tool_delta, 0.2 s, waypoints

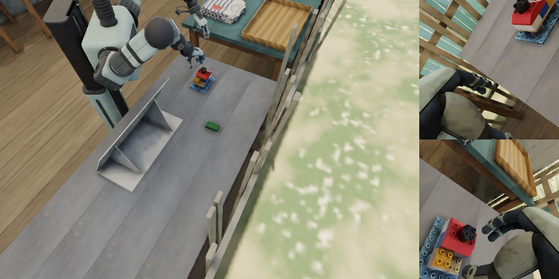R -62 786 914, 0 100 0, 77 0 64, 46, tips 13 10 104, 20 69 105, 5 68 105, -8 34 55. L -44 818 1195, 0 100 0, -74 0 67, 78, tips 13 6 104, 19 -85 106, 5 -85 105, -9 -34 55. Base. Camera 945, 1 86 52, 100 -1 0

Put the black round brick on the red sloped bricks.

R496471477501500500501t500500500i500500500m500501500r500500501 L500500500500500500501t500500500i500499500m500500500r500500500 B500500500
